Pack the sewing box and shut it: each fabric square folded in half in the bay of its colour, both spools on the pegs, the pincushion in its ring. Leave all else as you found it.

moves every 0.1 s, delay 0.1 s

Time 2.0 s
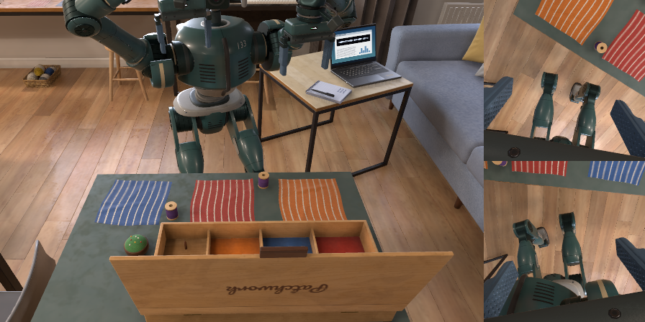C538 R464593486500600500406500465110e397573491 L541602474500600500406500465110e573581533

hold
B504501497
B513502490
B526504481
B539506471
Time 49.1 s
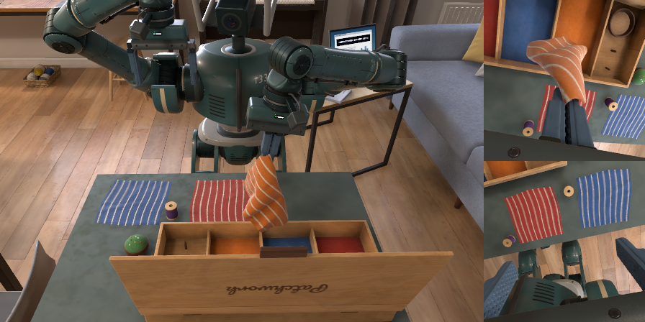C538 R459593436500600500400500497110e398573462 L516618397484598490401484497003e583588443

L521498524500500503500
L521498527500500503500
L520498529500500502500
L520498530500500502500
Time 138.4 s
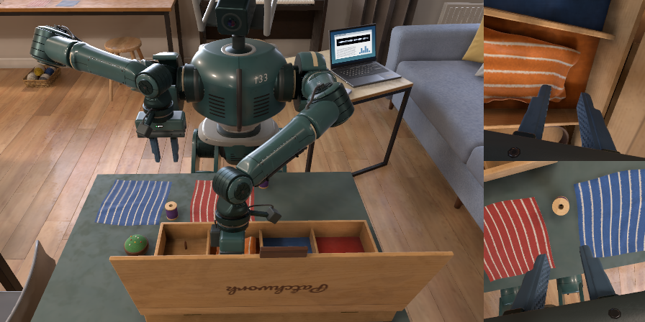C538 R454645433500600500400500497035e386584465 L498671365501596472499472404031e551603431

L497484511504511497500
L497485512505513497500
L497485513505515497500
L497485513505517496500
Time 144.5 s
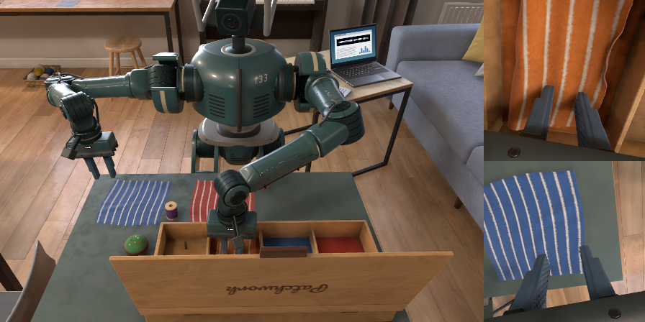C538 R408665439508600500400508497035e363631499 L497686391500600500400500504024e560613428

hold
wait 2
L502502500500501500500
L503502501500502500500
L505501501500503500500
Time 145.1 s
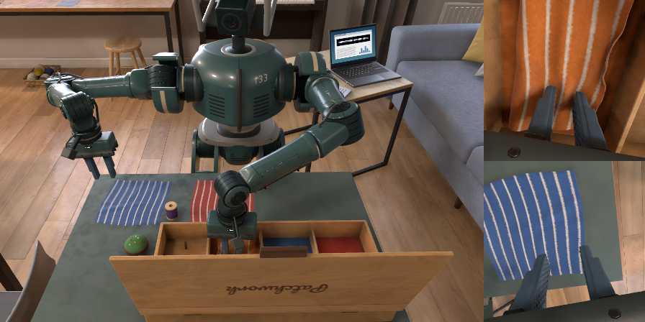C538 R408665439508600500400508497035e363631499 L497686391500600500400500505020e560613428

L506501502500504500500
L506501502500504500500
L505502502500504500500
L505502501500504500500
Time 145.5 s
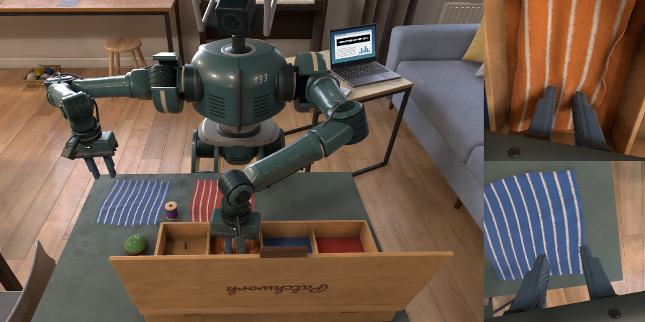C538 R408665439508600500400508497035e363631499 L499686391499600500400499510020e562613428

L504501501501503499500
L503501501
L501502501500501500500
hold
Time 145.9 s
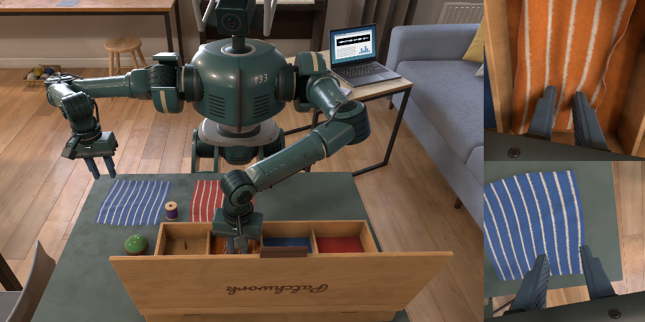C538 R408665439508600500400508497035e363631499 L500686392500600500401500513020e563613428

hold
L501492500
L501482500
L500471500e500483503
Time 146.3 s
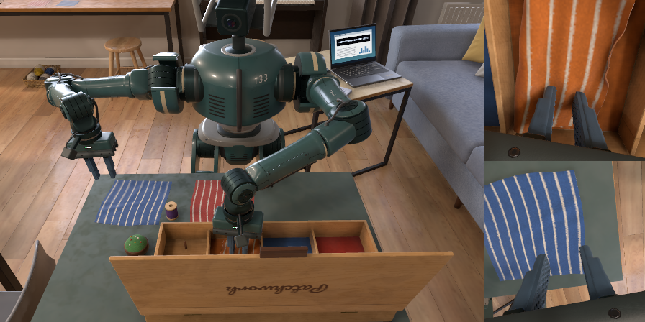C538 R408665439508600500400508497035e363631499 L500684392500600500401500514020e564613429

L499467501500500500504e500481504
L497464504e499479505
L494463507500499500507e498481505
L490465511
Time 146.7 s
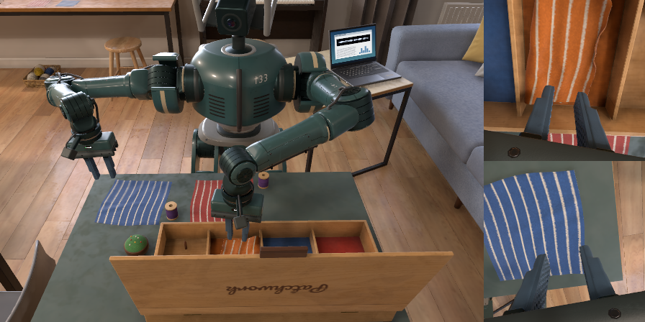C538 R408665439508600500400508497035e363631499 L500670393500600500401500514028e564605430

L488469514501498500505
L488474514
L490480512500499500500
L494489507
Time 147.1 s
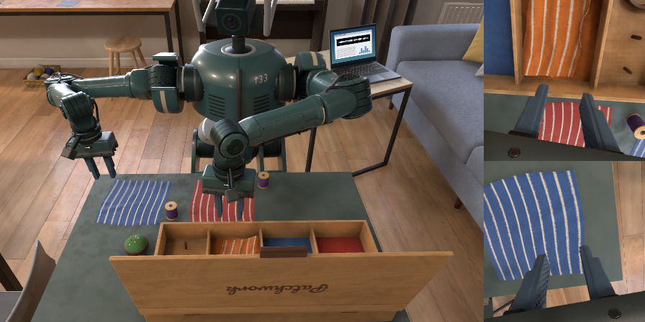C538 R408665439508600500400508497035e363631499 L495657398499600500401499512036e562599432

hold
L499500500
hold
L500500500
hold
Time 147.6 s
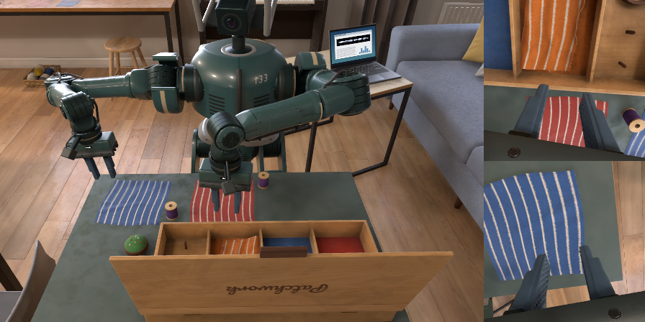C538 R408665439508600500400508497035e363631499 L494655399499600500401500511036e561597433

R500502500 L498500504500499499500
R499504500500501500500 L493500512500498499500
R498506500 L488501519500498499500
R497508500500502500500 L486501522500498500500
R497509500e500499504 L485502523500498499500
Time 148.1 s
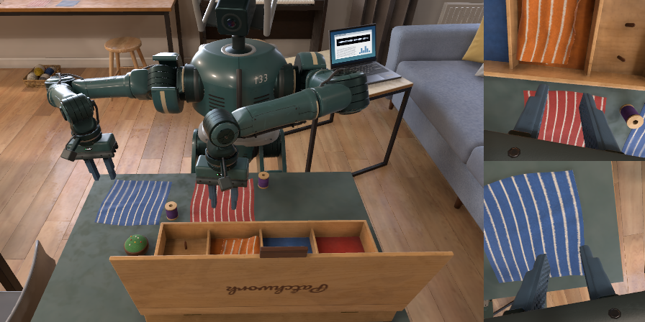C538 R407667439508600500400508498035e363632500 L491656404501600500400501509036e560596433

R497510500500502501500 L485503525500497499500
R497511500500502501500 L483505528500497499500e487493503
R497511500 L482505529500497499500e485493503
R497513500500502500500 L481507530500497499500e483495503
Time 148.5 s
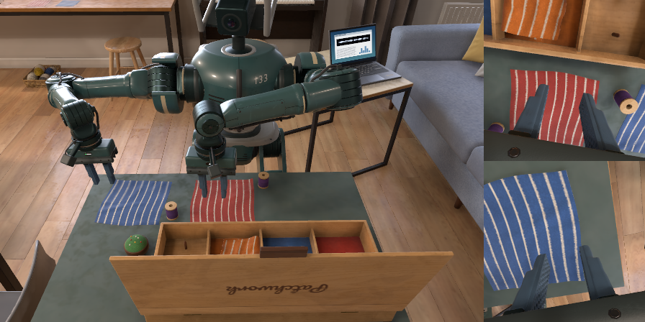C538 R406671439507600500400507501035e363632502 L484657414502600500400502505036e555594434

R497514500 L481510531501497499500e481496503
R498514500 L480514531501497498500e478500502
R498514500500501501500 L479519531500497498500e474503502
R499514500 L480525529500497498500
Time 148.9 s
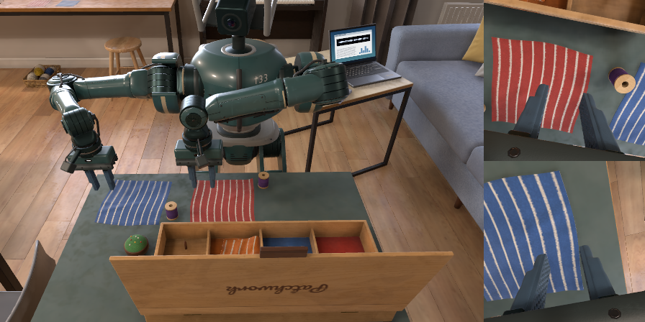C538 R405677439507600500400507502035e364633503 L476661427504600500400504501036e547592435

R500513500 L484529525
R500512500 L489530519500498499500
R500511500 L494529513
R500510500e499495502 L498527508
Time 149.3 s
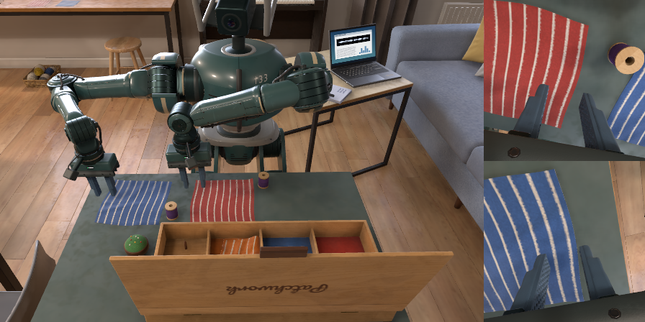C538 R405682439507600500400506503035e364633504 L469673438507600500400507497036e537596435

R500510500 L500526505
R500509500 L500524502
R500507499 L500523501
R500505500 L499516500
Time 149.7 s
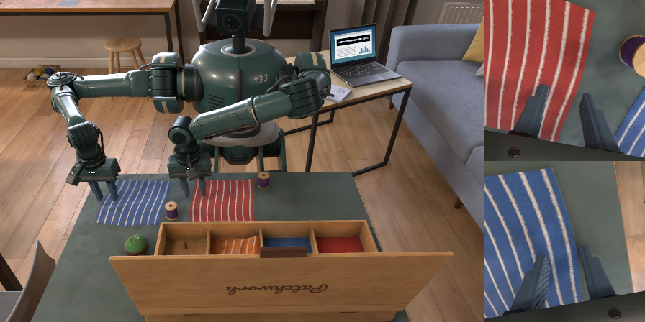C538 R404686439507600500400507503035e364632504 L468684440507600500400507497036e534601434

L500507500
L500502499
R500502500
hold
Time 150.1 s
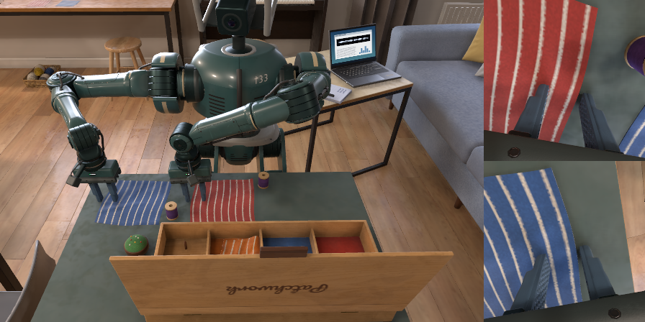C538 R405687439506600500400506503035e364632504 L468687440506600500400506497036e533603434

R501502500500500499491 L501502499500500500490
R503502500 L504502499
R506502500500500499482 L506502499500500499480
R510502500 L509502500
R510502500500500499491 L510502500500500499489
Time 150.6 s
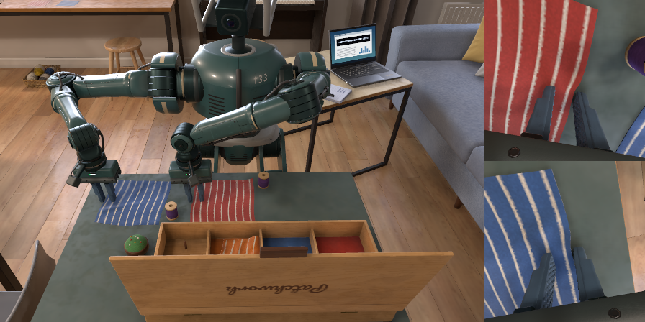C538 R405687439506600500400506503018e363631504 L469688440506600500400506497018e534603433

R509501500500500499492 L510502500
R506501500 L507501500
R503501500500500500495
L503502500500500499495
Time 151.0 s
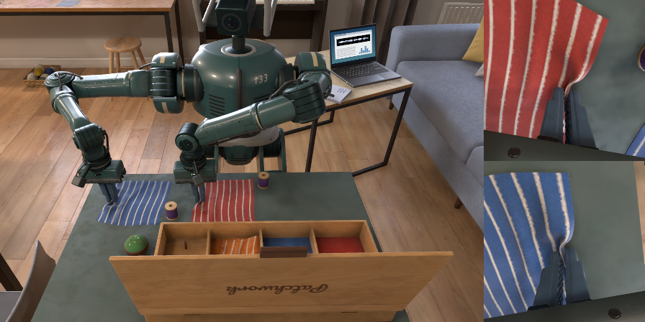C538 R408688439507600500400507503005e363630502 L472688440506600500400506497005e537602433

hold
hold
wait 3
R501496501500500501500 L503496500500500501500
R502490501501500503500 L503491500500500503500e509490501
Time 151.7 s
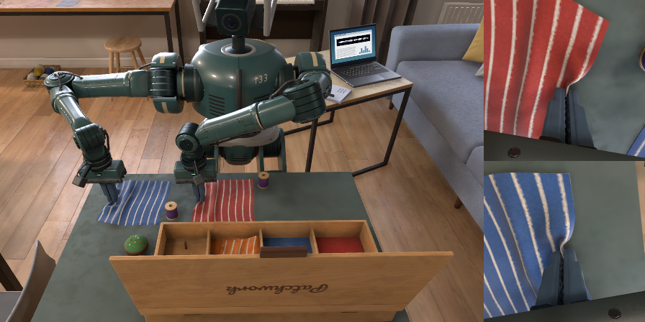C538 R408687439506600499400506503002e363630501 L472688440506600500400506497003e537602433

R503486500500500504500 L503487500500500505500e512489501
R503486499500500505500 L503486500500500505500
R505487499500500505500 L504486500500500505500
R507486499501500505500 L506486500500500506500
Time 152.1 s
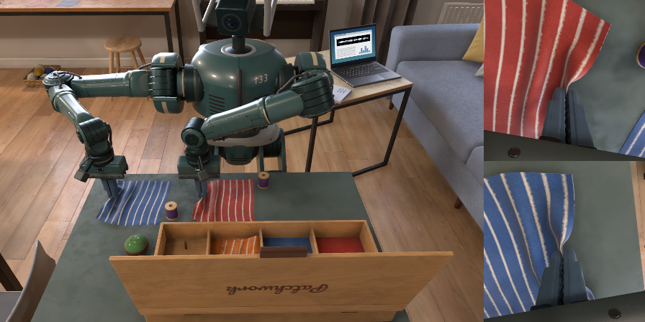C538 R409683439501600500400501503002e363629499 L473683440500600500400500497002e542598433

R510486500501500506500 L510486500500500507500
R513487500500500507500 L514486500500500507500
R516488499500500508500 L516488500500500508500
R517489499501500508500 L517490500500500509500
